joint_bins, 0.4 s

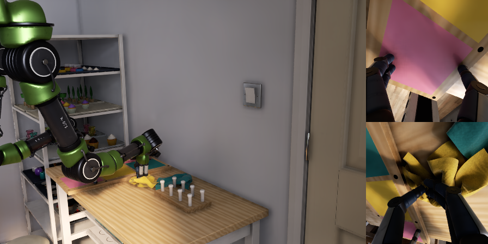R joints -16 16 82 51 -76 113, 551 39 803, 0 26 -97, -15 -96 -25, 0, tips 0 -8 145, 12 2 146, -12 3 146. L joints 7 -20 126 -142 93 -69, 349 185 810, 1 1 -100, 36 -93 -1, 126, tips 0 73 144, 12 -72 145, -12 -72 145. Torso joints 600. Base. Camera -204 -1303 1383, 59 78 -21, 80 -60 -3

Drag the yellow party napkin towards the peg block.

129 126 130 129 127 127 0 128 128 128 128 128 128 128 128 128 128 128 128 128 128 128 228 128 128 128 128 128 128 128 128 128 128 128 128 128
